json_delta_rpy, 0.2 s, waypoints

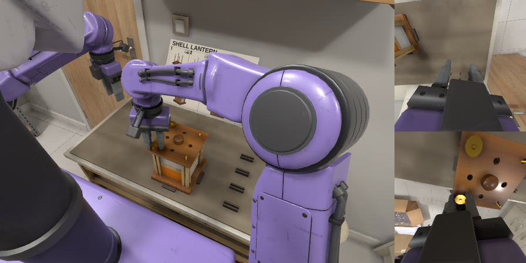R 347 115 186, 0 0 -100, 38 -93 0, 26. L 461 345 217, 0 0 -100, 28 96 0, 44. Base. Camera 39 -136 626, 65 26 -71, 40 -92 3

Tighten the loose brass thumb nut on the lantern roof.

{"right": {"position": {"x": 0.1, "y": 0.2, "z": 0.9}, "rotation": {"roll": 0.0, "pitch": -0.3, "yaw": -19.7}, "grip": 0.00}, "left": {"position": {"x": 0.0, "y": -0.4, "z": 0.1}}}
